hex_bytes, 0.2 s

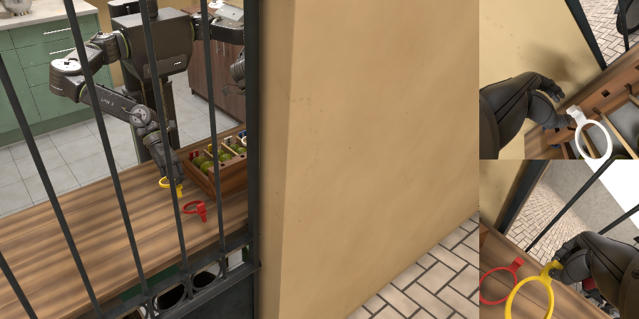R -201 685 879, 13 98 -17, 58 -21 -79, 9, tips 13 27 104, 19 49 105, 5 48 105, -9 35 47, -18 35 43. L 47 652 1081, 0 100 0, -59 0 81, 31, tips 12 -18 105, 20 -61 106, 6 -61 106, -8 -34 55, -18 -33 50. Base. Camera 841, -2 57 82, 100 3 0

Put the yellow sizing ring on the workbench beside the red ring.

6E37A99A178E808803FFF8008008008008008008008008008008008008008008008008008008008008009E0800800800800800800800800800800800800800800800800800800
